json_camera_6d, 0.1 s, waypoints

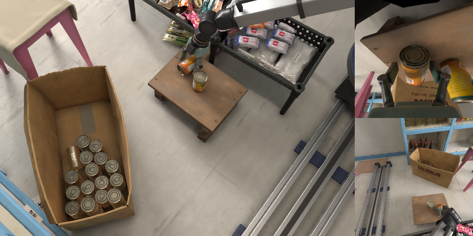R 46 -216 1541, -30 56 77, 61 74 -30, 75. Base. Camera 1484, 3 -40 -92
{"arm": {"position": [0.046, -0.216, 1.541], "rotation": [0.736, -0.377, 0.563, 0.607, 0.735, -0.302], "gripper": 0.075}, "base": [0.000, 0.000, 0.000]}

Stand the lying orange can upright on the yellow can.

{"arm": {"position": [0.046, -0.216, 1.541], "rotation": [0.736, -0.377, 0.563, 0.607, 0.736, -0.301], "gripper": 0.038}, "base": [0.000, 0.000, 0.000]}
